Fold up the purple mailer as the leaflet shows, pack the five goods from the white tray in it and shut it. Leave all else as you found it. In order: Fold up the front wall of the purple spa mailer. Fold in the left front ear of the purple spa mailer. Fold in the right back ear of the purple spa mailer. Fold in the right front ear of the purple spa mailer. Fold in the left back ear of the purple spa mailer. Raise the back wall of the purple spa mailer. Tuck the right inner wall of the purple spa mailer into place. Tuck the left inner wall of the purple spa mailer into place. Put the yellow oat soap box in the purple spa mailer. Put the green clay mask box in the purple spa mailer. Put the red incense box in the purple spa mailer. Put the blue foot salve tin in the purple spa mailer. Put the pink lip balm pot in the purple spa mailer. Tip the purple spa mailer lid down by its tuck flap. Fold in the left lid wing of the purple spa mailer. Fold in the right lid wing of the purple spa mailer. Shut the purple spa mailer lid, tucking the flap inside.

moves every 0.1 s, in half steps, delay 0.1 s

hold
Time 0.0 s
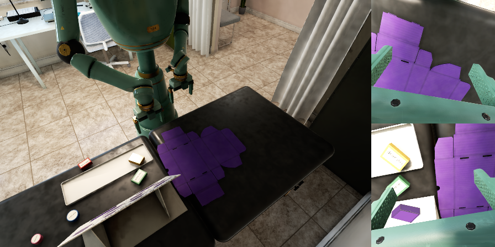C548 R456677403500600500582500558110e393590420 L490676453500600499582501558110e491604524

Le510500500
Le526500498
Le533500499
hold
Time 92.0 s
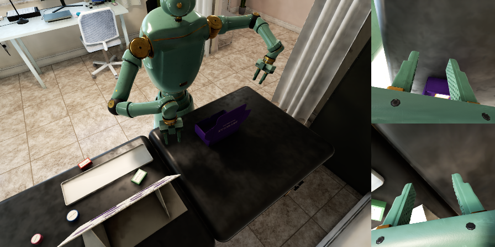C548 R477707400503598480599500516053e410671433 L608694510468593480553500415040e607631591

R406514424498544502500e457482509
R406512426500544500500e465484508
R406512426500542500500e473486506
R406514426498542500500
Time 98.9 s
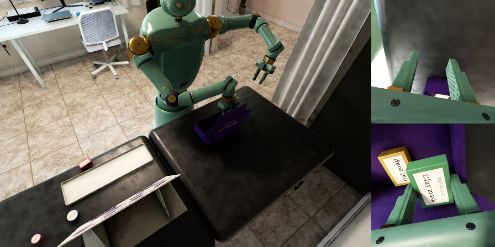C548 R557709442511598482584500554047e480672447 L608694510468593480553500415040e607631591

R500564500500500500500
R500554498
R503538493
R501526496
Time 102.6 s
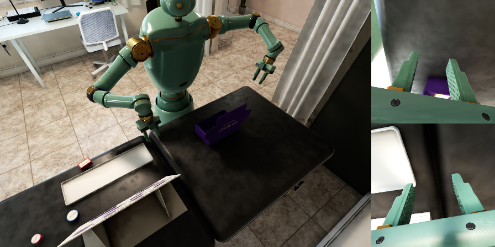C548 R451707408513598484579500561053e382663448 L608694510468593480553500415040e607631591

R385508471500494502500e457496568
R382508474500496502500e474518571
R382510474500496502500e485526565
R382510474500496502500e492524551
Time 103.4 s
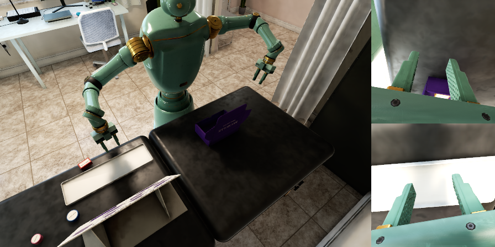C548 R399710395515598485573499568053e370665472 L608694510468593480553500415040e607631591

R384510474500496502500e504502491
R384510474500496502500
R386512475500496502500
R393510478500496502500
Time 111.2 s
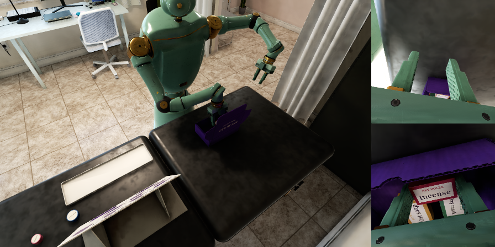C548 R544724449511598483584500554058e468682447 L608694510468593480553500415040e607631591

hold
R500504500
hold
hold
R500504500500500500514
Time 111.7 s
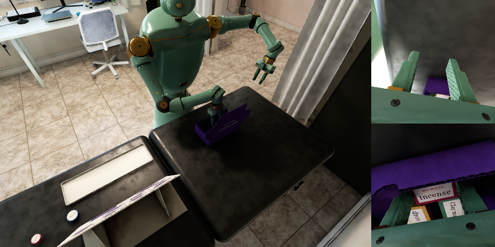C548 R545727449511598483584500554058e467682447 L608694511468593480553500415040e607631591

R500504500500500500507
hold
hold
hold
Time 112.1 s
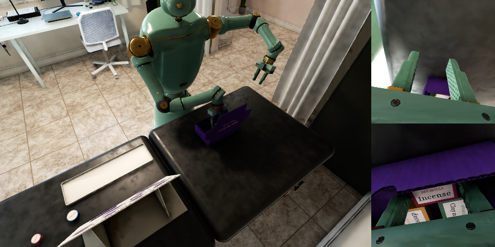C548 R545727449511598483584500554065e467682448 L608694510468593480553500415040e607631591

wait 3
R498474500
R498430500
R493402497
R483398489
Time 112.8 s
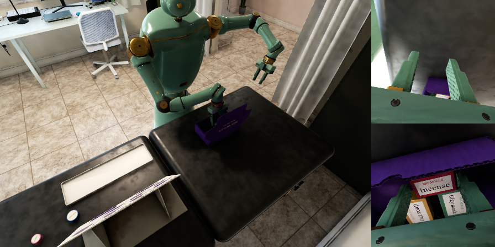C548 R544720449511598483584500554065e468681446 L608694510468593480553500415040e607631591

R457424472
R422462451
R401488439e401478439
R396496436e393482451
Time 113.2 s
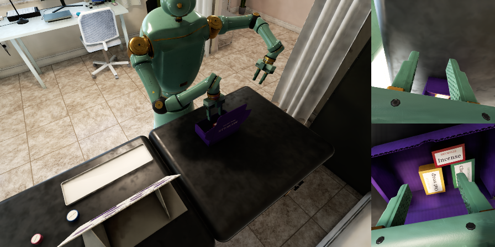C548 R535704443512598482584500554065e461675436 L608694510468593480553500415040e607631591

R396496434e391492470
R394498435500502502500e390496483
R396500434e392494492
R397502430500504502500e394492502
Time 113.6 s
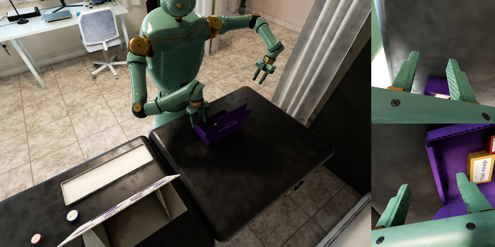C548 R512704428512598482584500554065e437673429 L608694510468593480553500415040e607631591

R399504430500508500500e400488509
R401508429500510500500e405486516
R403510427500508502500e416484518
R404508426498510502500e424480518
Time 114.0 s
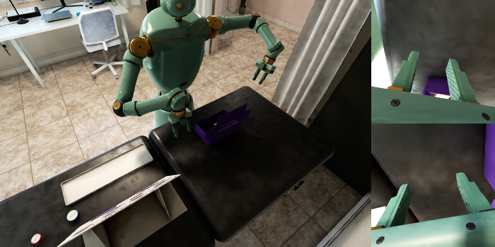C548 R490705412511598482587499549065e414670430 L608694510468593480553500415040e607631591

R404510424498510500500e428476519
R404510424500510500500e437476520
R402510425500510500500e446476518
R404508426498510500500e454476516
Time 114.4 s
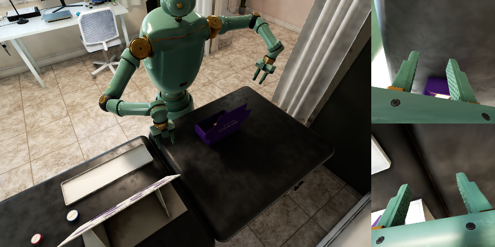C548 R469707395509598482590499543065e399666435 L608694510468593480553500415040e607631591

R404508426498512500500
R404508424498512500500e476486511
R406510426498510500500e488496509
R407510428500510502500e497496503
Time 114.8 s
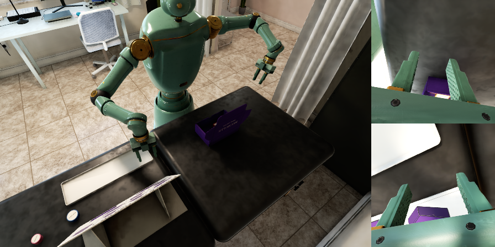C548 R448709378508598481594499535065e390661438 L608694510468593480553500415040e607631591

R404510426500510502500e503496495
R404510426498510500500e510498490
R406510426498510500500
R406510426498512500500
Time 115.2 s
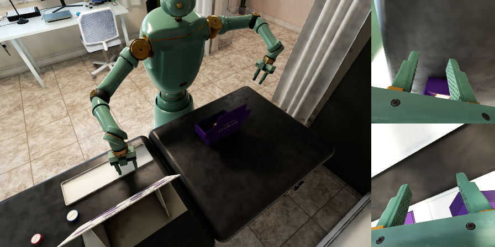C548 R426712361506598481596499528065e391660437 L608694510468593480553500415040e607631591

R427508444
R468504476498504502500
hold
hold
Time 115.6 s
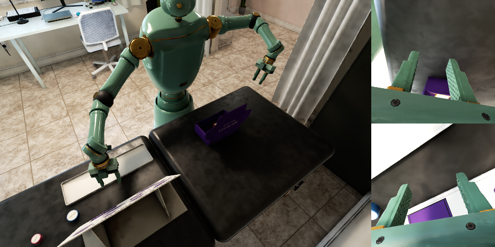C548 R411714350505598480597499523065e397659432 L608694510468593480553500415040e607631591

R502498500
B500497500
B500488500
B500476500
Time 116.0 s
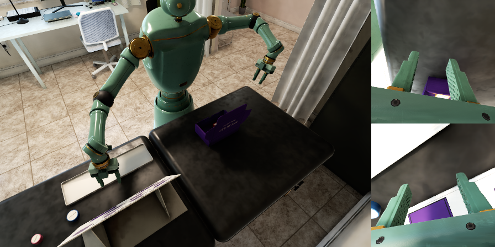C548 R411713349504598480597500523065e396659432 L608694510468593480553500415040e607631590

B500465500
B500457500
B500450500
B500447500
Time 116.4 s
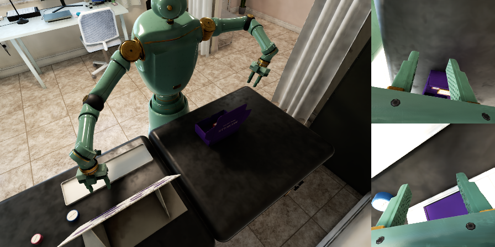C548 R399713341504598480597500523065e384659424 L595694502468593480553500415040e595631582

B500448500
B500452500
B500458499
B500468499
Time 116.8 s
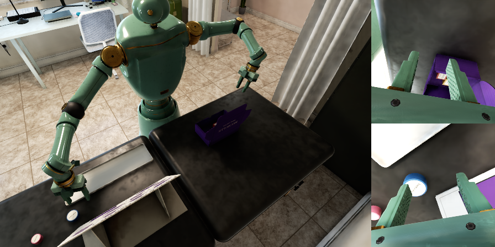C548 R380714329505598480597500523065e365659411 L576694490469593480553500415040e576631570

B500479500
hold
hold
hold
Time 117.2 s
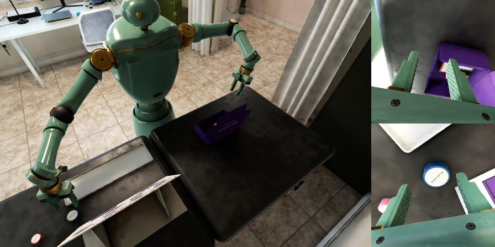C548 R372714323505598480597500523065e357659406 L568694484469593481553500415040e568631565

hold
hold
hold
R502500498500500500509
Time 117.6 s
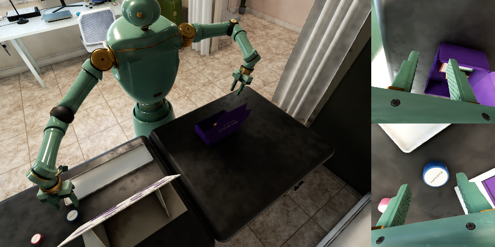C548 R372714324505598480597500523065e357659406 L568694484468593480553500415040e568631565

R502516479
R505534464
R506542470
R505540485
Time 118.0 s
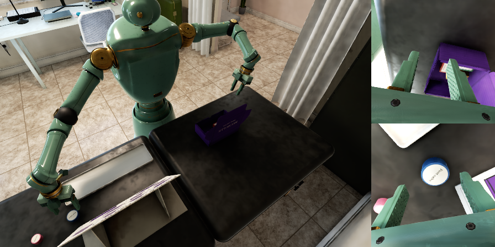C548 R373718319505598480597500523074e364659403 L568694484468593480553500415040e568631565

R501538494
R500536498
R500522500
hold
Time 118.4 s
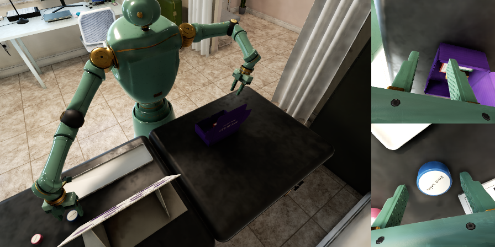C548 R373726317505598480597500523074e371660400 L568694484468593480553500415040e568631565

R498500500
hold
hold
R500498500500500500466
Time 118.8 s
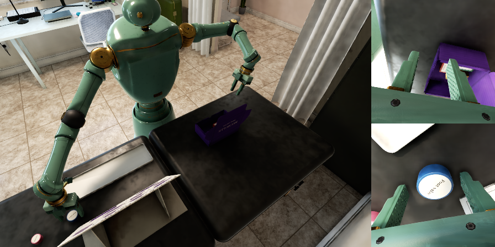C548 R373727317505598480597500523074e372660400 L568694484468593480553500415040e568631565

hold
hold
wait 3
R498496500500500500490
R500474500
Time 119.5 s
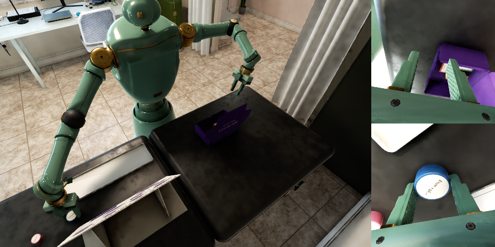C548 R373727317505598480597500523046e372660400 L568694484468593480553500415040e568631565

R500446502
R498422502
R500416502
R500444502
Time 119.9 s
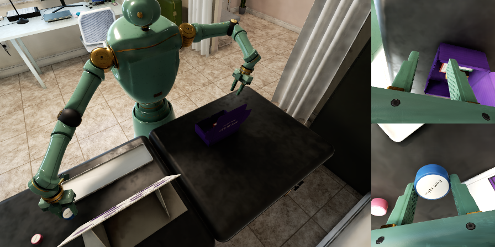C548 R373717317504598479597500523046e367658401 L568694484468593480553500415040e568631565

R500482500
hold
hold
R542496534498496500500
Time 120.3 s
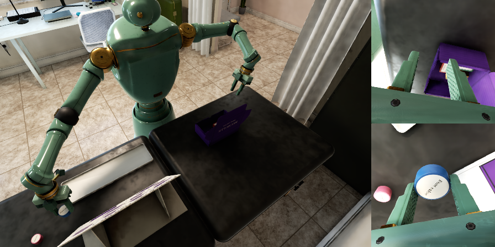C548 R373710317505598480597500523046e365657401 L568694484468593480553500415040e568631565

R584494568498494500500
R597496581502492500500
R599496581503492497500
R601498581504492499500
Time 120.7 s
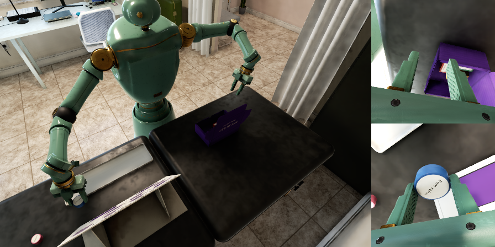C548 R388709329505598479597501526046e358662407 L568694485468593480553500415040e568631565

R599496579502492500500
R599496579502492498500
R599498581502492498500
R599496579502492500500
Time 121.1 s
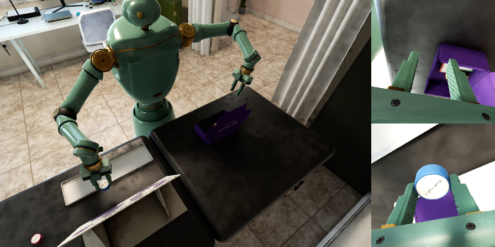C548 R409708346506598479595501532046e357665410 L568694484468593480553500415040e568631565

R598496577502492500500
R601496579502492500500
R599496579502492500500
R598494577500492500500
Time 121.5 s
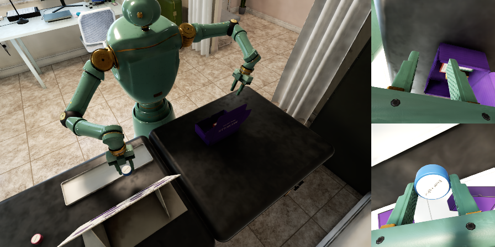C548 R431708364507598480593501537046e364668408 L568694484468593480553500415040e568631565

R598494577500492500500e571524489
R598494577502492500500e578524491
R599496579502492498500e584518492
R596496578500492498500e587512494
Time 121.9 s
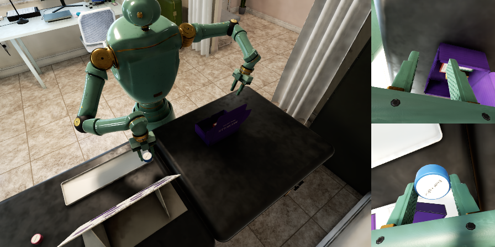C548 R453707381508598481590501543046e380673405 L568694484468593480553500415040e568631565

R599494579500492500500e594508498
R596494578502492500500e597504504
R596496578502492498500e598502510
R596496578500494498500e600500517
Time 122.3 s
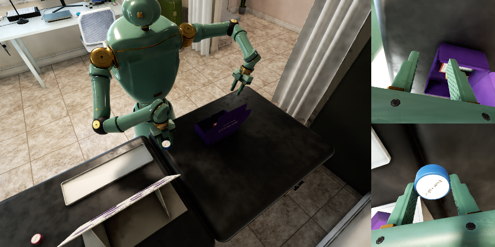C548 R475706399509598482588501548046e401675405 L568694484468593480553500415040e568631565

R596494576500494498500e600496528
R598496575500494500500e602496537
R599498573500494498500e600494546
R603500570e598492555
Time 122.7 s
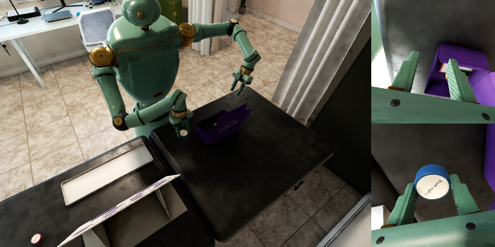C548 R496705416510598482585501552046e424674411 L568694484468593480553500415040e568631565

R606502565e596486565
R606504565e593478570
R597504559
R559502535
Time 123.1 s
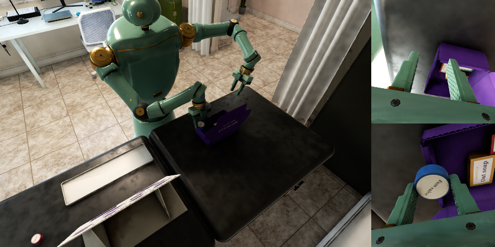C548 R520706431510598482585501553046e446670425 L568694484468593480553500415040e568631565

R519500512502498498500
hold
hold
hold
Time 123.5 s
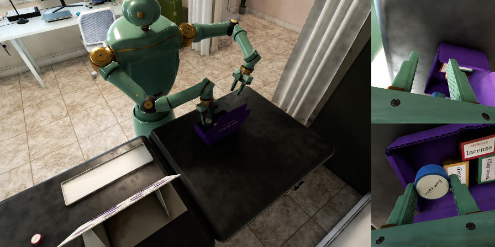C548 R527706436511598482584500554046e452667431 L568694484468593480553500415040e568631565

hold
R500526500
R502554500
R500564502
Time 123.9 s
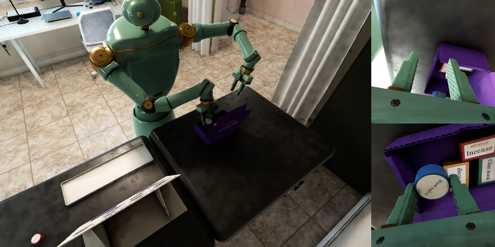C548 R528709436511598482584500554046e452668431 L568694484468593480553500415040e568631565

R500562500
R500552498
R503536495
R503526495
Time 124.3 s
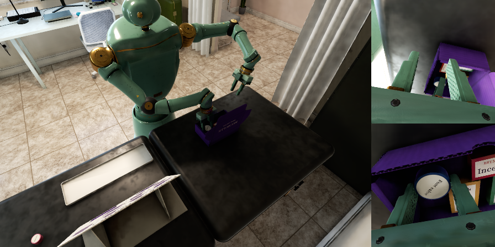C548 R528723436511598482584501554046e451671434 L568694484468593480553500415040e568631565

R500520498
R500510500
hold
hold
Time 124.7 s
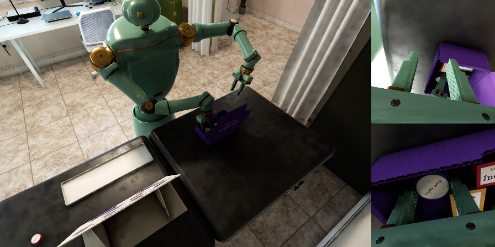C548 R528726435511598482584500554046e451672434 L568694485468593480553500415040e568631565

R498506500500500500515
R498506500500500500507
hold
hold
